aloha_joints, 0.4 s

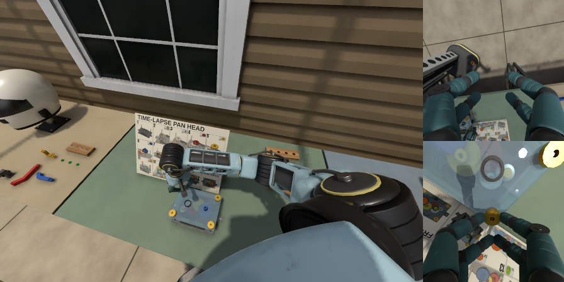R joints 37 23 -59 102 -142 99 155, 431 -73 87, 11 -1 -99, 10 100 0, 18, tips 19 -18 130, 19 15 131, -19 6 127, -19 -6 127. L joints 96 120 -68 126 -75 113 44, 236 472 371, 0 0 -100, 82 57 0, 40, tips 19 28 131, 19 -28 131, -19 -28 131, -19 27 131. Torso joints 797. Base. Head -30 48. Camera 119 -38 675, 58 -34 -74, -50 -87 0
[1.672, 2.087, -1.182, 2.200, -1.318, 1.978, 0.767, 0.36, 0.019, 0.028, 0.131, 0.019, -0.028, 0.131, -0.019, -0.028, 0.131, -0.019, 0.027, 0.131, 0.650, 0.410, -1.025, 1.787, -2.476, 1.728, 2.700, 0.16, 0.019, -0.018, 0.130, 0.019, 0.015, 0.131, -0.019, 0.006, 0.127, -0.019, -0.006, 0.127, 0.797, 0.000, 0.000, 0.000, -0.524, 0.838]

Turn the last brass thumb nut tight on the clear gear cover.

[1.671, 2.086, -1.183, 2.199, -1.318, 1.977, 0.766, 0.36, 0.019, 0.028, 0.131, 0.019, -0.028, 0.131, -0.019, -0.028, 0.131, -0.019, 0.029, 0.131, 0.673, 0.425, -1.051, 1.788, -2.444, 1.690, 2.552, 0.03, 0.019, -0.013, 0.128, 0.019, 0.006, 0.127, -0.019, 0.003, 0.125, -0.019, -0.003, 0.125, 0.797, 0.000, 0.000, 0.000, -0.523, 0.838]
